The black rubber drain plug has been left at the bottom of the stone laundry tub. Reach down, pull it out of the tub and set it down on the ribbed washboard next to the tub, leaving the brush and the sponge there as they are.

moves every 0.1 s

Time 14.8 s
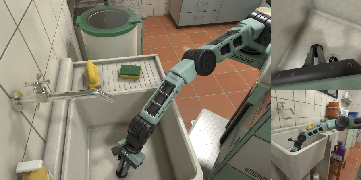C548 R484696317463584461427499568013e561617395

R501480501
R502476502
R503469504e494467511
R505465507
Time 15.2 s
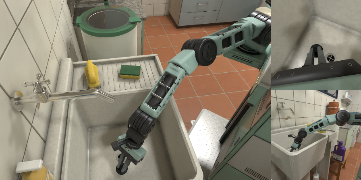C548 R485686318462584461427499568013e559607397

R507463511
R509465514
R510467519
R511468521
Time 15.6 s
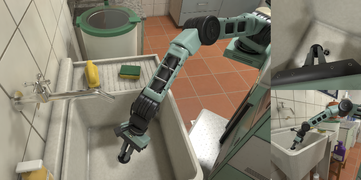C548 R488672325462584461427499568013e558588403

R512469523
R513471524
R513472526
R513472526
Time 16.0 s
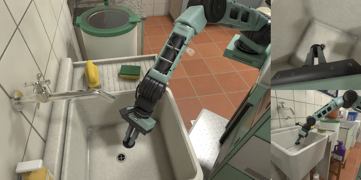C548 R493660335462584461427499568013e560571412

R514474526
R513475527
R513476527
R512476526
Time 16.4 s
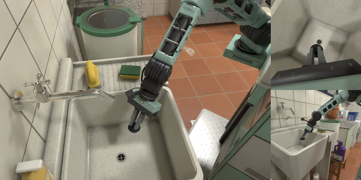C548 R498650345462584461427499568013e565558421

R512475526500499500500
R510475526
R510475528501498500500
R510475529501497500500
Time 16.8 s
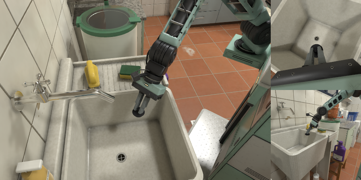C548 R502641356463584461426498567013e569548431

R510477530500497500500
R510480531500497499500
R511484533500497499500e509488536
R511488536e510489536
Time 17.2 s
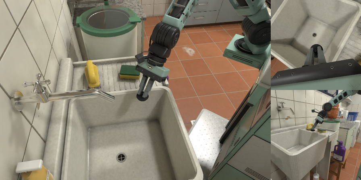C548 R506633370465584459423499564013e574541445

R512494536500498500500
R514497536500497500500
R515501536500497500500
R514502535500497500500
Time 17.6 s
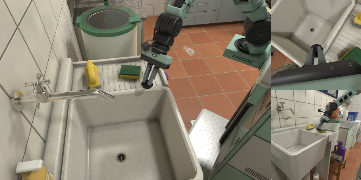C548 R512632384466584458421499561013e579538458

R513502535
R513502535500498500500
R512503535500498500500
R511504535500497500500
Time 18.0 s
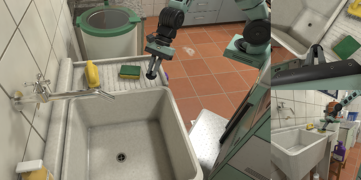C548 R516634399467584457419498559013e584536470

R509507536
R507511535
R503516526
R500518518
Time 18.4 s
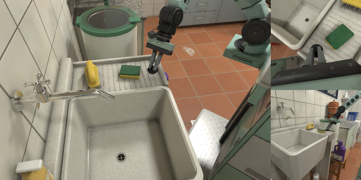C548 R518639411468584456418499558013e586539481

R499517510
R499513507
hold
hold
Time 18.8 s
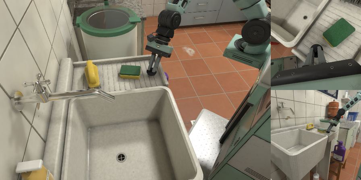C548 R518643414468584456418499558013e584541482

hold
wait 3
R500500499
hold
hold
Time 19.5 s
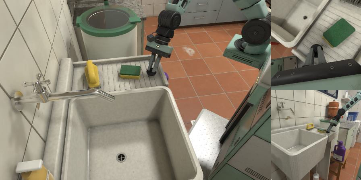C548 R518643414468584456418499558013e584541482

hold
R501500499
R501503499
R501504499
R500505499
R500505499
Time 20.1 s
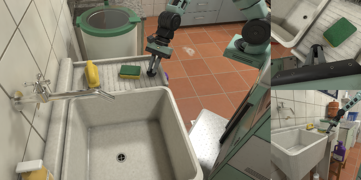C548 R518645414468584456418499558013e583542482

R500505500
R501504500
R501503500
R500503499
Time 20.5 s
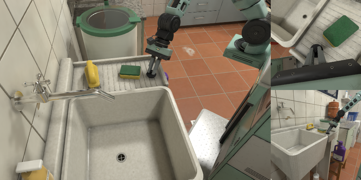C548 R518647414468584456418499558013e582542481

R500502499
R501502499
R501502500
R501502500
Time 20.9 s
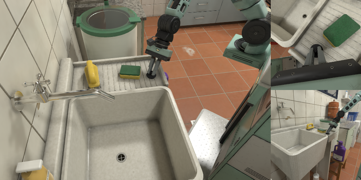C548 R518648414468584456418499558013e581543481

R501499499
hold
hold
R500500500
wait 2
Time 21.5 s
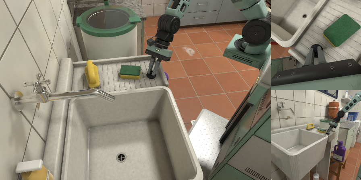C548 R518648414468584456418499558013e581543481

R500499500500500500528
hold
hold
hold
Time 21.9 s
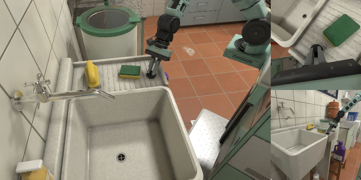C548 R518648414468584456418499558021e581543481

hold
hold
hold
R501496500
R502491501
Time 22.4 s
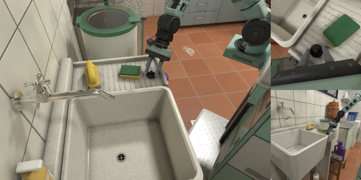C548 R518648414468584456418499558041e581543481

R503485502500499499500
R503481504
R503476505500500500500
R504472504500500500526
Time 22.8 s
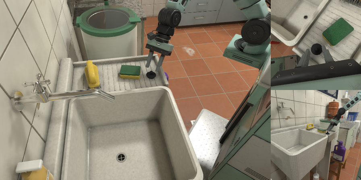C548 R519640415469584456418499557041e586541485

R504470504500500500500
R503469505500500500540
R504469505
R504470505500500500522
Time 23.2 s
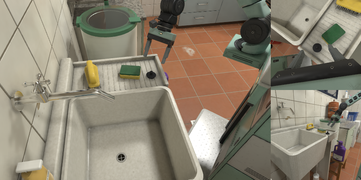C548 R520628417469584456418499557081e594537488

R504473504
R503476502500500500514
R502482500
R501487500
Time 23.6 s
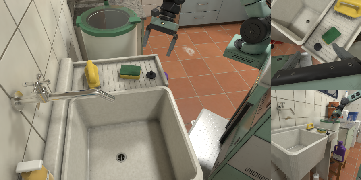C548 R521619419469584456418499557110e600534489

R501493500
hold
hold
hold
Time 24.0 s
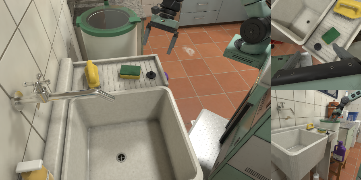C548 R521617419469584456418499557110e601534489

hold
hold
hold
hold
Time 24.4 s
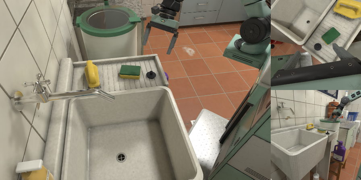C548 R521617419469584456418499557110e601534489

hold
hold
hold
hold
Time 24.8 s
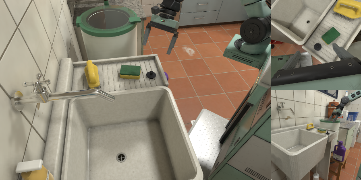C548 R521617419469584456418499557110e601534489

done
